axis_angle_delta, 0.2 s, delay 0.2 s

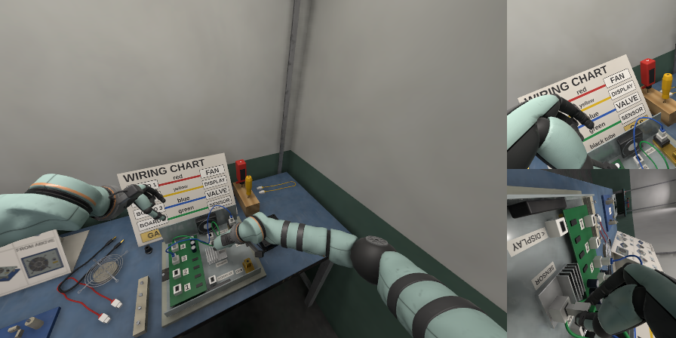R 474 138 68, 48 29 -83, -42 91 7, 0, tips 12 31 104, 13 49 105, 5 38 53. L 421 253 312, 21 -43 -88, -90 -43 -1, 33, tips 12 -8 104, 12 -71 105, 5 -36 62. Base. Camera 122 5 644, 82 3 -57, 3 -100 0

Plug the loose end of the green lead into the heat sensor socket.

right position: 0.0 0.1 -0.6; rotation: 0.80 -0.59 -0.09 0.1; thumb: 0.4 2.6 -1.2; index: 0.5 -2.6 -1.3; middle: 0.0 0.0 0.0
left position: 0.0 0.0 0.0; gripper: 3.4; thumb: 0.0 0.0 0.0; index: 0.0 0.0 0.0; middle: 0.0 0.0 0.0
base: 0.0 0.0 0.0
